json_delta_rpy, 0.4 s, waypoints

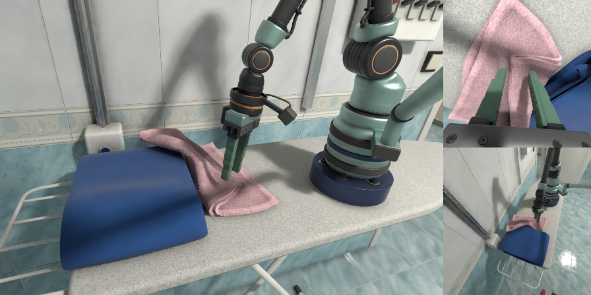R 237 172 940, 10 7 -99, 13 99 9, 34. Camera 69 610 1244, 36 -81 -47, -90 -43 5

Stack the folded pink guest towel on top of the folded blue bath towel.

{"arm": {"position": {"x": 3.3, "y": -1.5, "z": -5.1}, "rotation": {"roll": 0.5, "pitch": -0.7, "yaw": 0.2}}}
